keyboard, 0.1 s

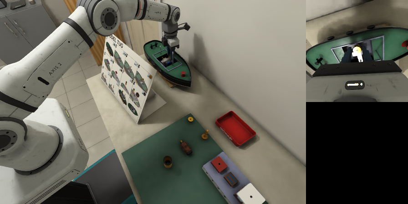R 44 571 716, 0 100 0, 36 0 -93, 32. Base. Camera 675, -8 82 57, 99 10 0

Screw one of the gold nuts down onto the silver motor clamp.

> x16
